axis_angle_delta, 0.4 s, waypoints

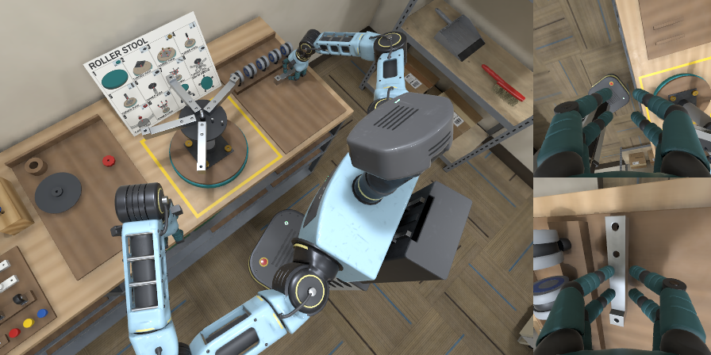R 461 -561 819, 23 -8 -97, -91 33 -25, 18, tips 18 -17 131, 19 17 131, -19 17 131, -19 -18 131. L 396 269 1127, 0 -1 -100, 80 -60 0, 26, tips 18 21 131, 19 -21 131, -19 -21 131, -19 21 131. Base. Camera 177 303 1861, 11 -34 -93, -86 -51 9

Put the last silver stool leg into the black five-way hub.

right position: -0.2 0.0 0.3; rotation: -0.03 1.00 0.04 0.7; gripper: 1.9; thumb: 0.0 -0.1 -0.1; index: 0.0 0.3 0.0; middle: 0.0 0.3 0.0; ring: 0.0 0.0 -0.1
left position: 0.0 0.0 0.0; rotation: 0.41 0.29 0.86 0.2; gripper: 2.6; index: 0.0 0.0 0.0; middle: 0.0 0.0 -0.1; ring: 0.0 0.0 0.0
base: 0.0 0.0 0.0
